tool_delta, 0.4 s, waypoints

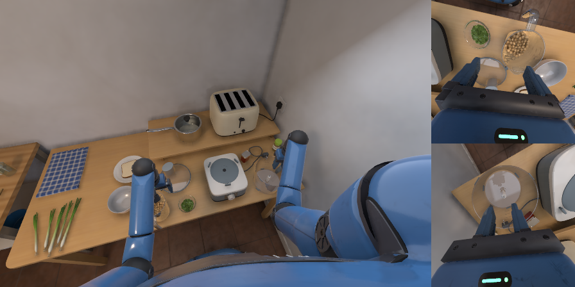R 328 769 446, -6 100 0, -100 -6 -1, 36. L -260 764 305, 0 100 0, -97 0 -25, 94. Base. Camera 981, 0 79 61, 100 0 0

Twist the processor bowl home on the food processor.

R496427526498498511500 L500499500 B500500500
